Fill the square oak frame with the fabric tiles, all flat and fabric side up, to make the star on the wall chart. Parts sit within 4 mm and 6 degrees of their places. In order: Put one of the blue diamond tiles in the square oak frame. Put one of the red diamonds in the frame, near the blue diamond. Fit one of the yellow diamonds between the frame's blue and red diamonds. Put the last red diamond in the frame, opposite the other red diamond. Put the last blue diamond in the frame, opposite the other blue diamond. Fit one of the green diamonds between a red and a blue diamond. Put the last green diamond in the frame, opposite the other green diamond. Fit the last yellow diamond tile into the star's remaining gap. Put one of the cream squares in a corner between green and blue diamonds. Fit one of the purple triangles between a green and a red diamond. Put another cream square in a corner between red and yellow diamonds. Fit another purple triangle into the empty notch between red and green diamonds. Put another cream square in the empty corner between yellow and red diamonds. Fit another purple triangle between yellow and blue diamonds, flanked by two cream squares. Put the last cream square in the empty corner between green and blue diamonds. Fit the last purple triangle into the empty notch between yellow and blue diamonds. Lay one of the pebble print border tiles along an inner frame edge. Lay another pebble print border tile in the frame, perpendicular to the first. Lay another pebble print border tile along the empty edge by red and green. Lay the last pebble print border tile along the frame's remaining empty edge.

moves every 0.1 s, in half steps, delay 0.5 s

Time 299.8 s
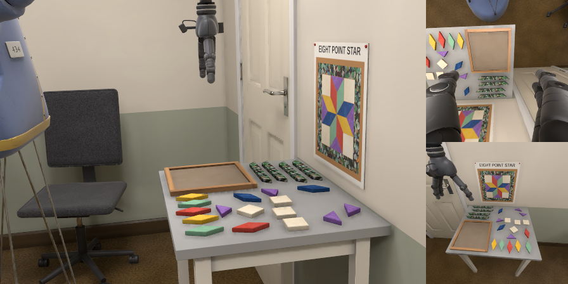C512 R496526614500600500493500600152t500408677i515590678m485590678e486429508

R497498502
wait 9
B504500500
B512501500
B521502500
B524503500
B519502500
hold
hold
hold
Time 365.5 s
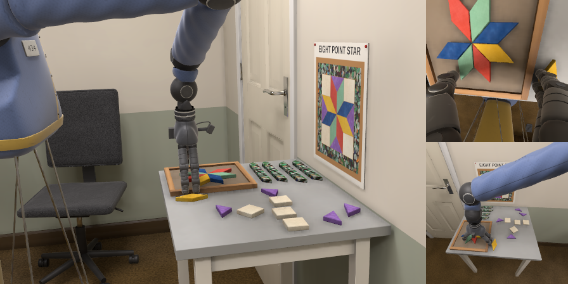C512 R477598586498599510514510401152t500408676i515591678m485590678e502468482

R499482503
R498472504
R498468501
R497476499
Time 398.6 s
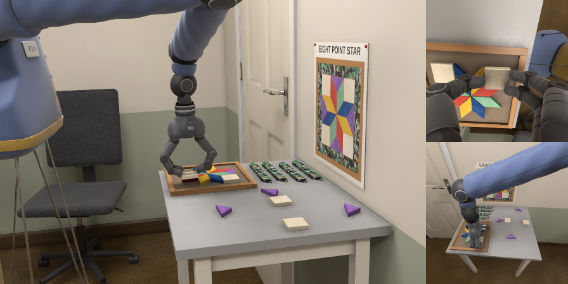C512 R478596584500600500401500483037t500468659i515531661m485524659e503468489

R499516503
R498514504
R498510504
R501504506
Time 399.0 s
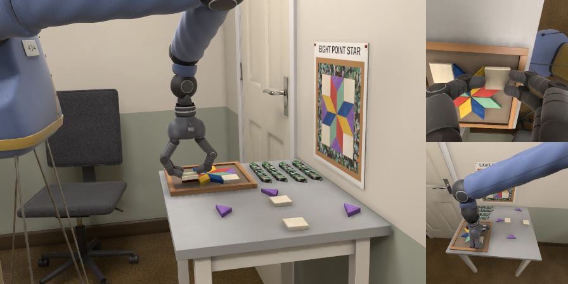C512 R478596584500600500401500484037t500468659i515531661m485524659e503469488

R503502505
R500502504
R499500503
hold
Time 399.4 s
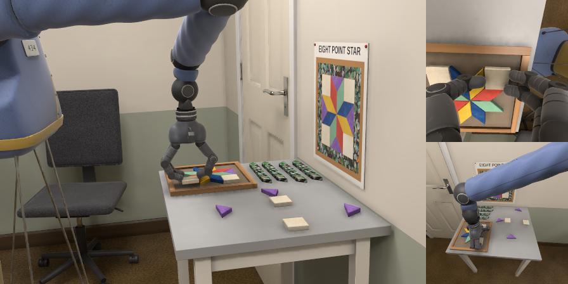C512 R478600585500600500401500486037t500468659i515531661m485524659e503472489

hold
R499498505
R498498508
R498498508
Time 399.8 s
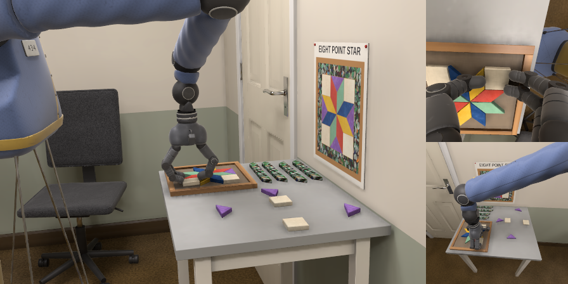C512 R479601585500600500401500486037t500468659i515531661m485524659e503473490

hold
hold
hold
Rt500503499i500495498
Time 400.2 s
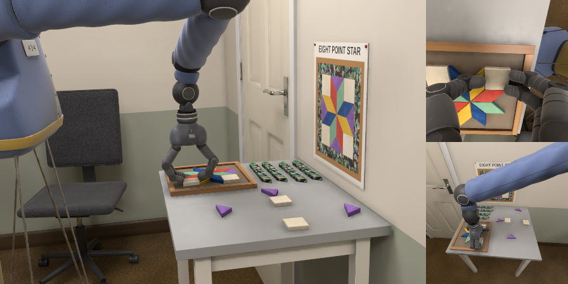C512 R479601586500600500401500486037t500468659i515531661m485524659e504473490

Rt500501500i500499500
Rt500498500i500502500m500502500
Rt500497500i500503500m500503500
Rt500496500i500504500m500504500
Rt500498500i500502500m500507501
R498494501m500506501
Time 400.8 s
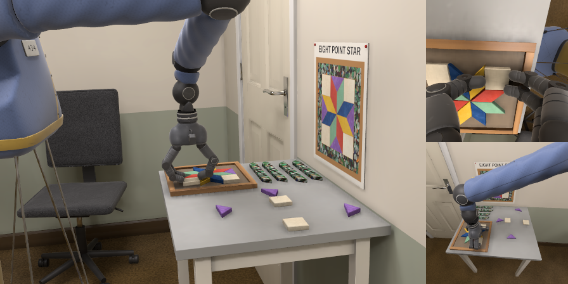C512 R479601586500600500401500486037t500468659i515531661m485524659e504473491

R498486501t500501500i500499499m500505501
R501474495
R506464483
R515466459
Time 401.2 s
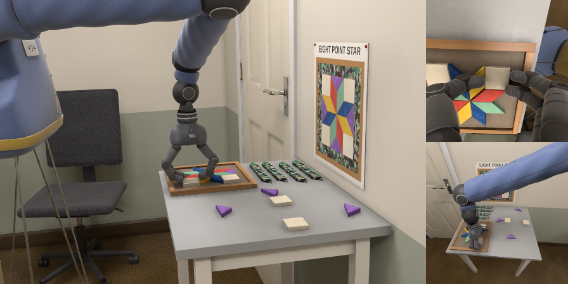C512 R479601586500600500401500486043t500465659i515534661m485527659e504473491

R530476429498498501500e482474415
R543486403498496501500e473480395
R549492390500496500500e464488380
R551496386500496500500e458494378
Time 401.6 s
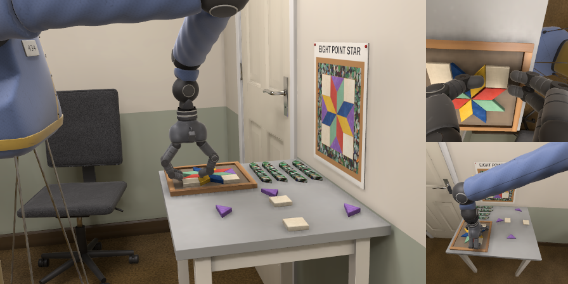C512 R479597585500600500401500486045t500465659i515533660m485532660e503469488

R554496387500496500500e455492387
R548500393499496498500
R542504398499496498500
R533510418
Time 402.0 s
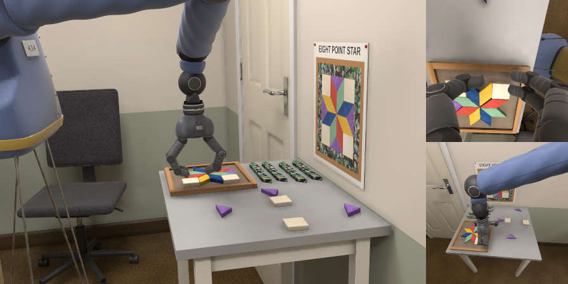C512 R487593568500600500401500484045t500465659i515533660m485533660e497465466

R521510448498498501500
R509508476
R503504494
R500502500499500498500
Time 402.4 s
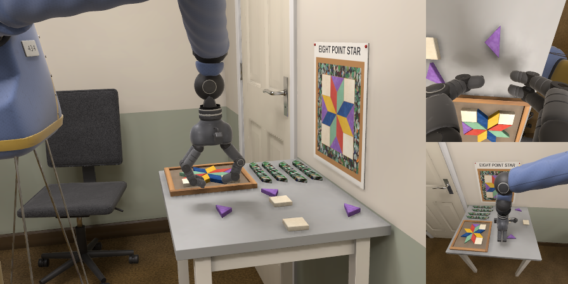C512 R498593543500600501402500481045t500465659i515533660m485533660e487464442

hold
hold
hold
R498512501t500503500i500495500m500495500e502506503
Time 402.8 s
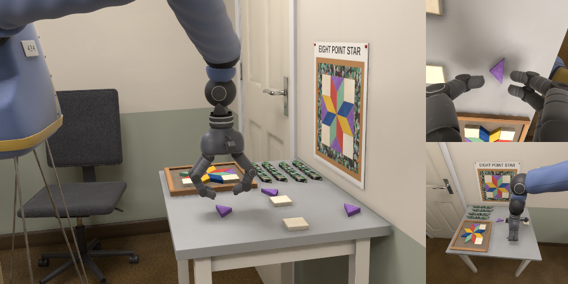C512 R503596533499600500402499480045t500465659i515533660m485533660e484465437

R498528501
R497532499t500505500i500495500
R498528501t500505500i500496500m500496500
R498520501t500502500i500500501m500500501
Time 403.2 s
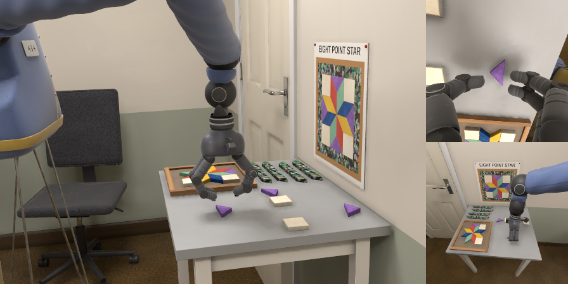C512 R503596532500600500402500480045t500465659i515533660m485533660e484466436

R498512501t500501499i500499500m500499500
R499504503t500501500i500498500m500499500
Rt500500499i500498499
Rt500502499i500497499m500497499
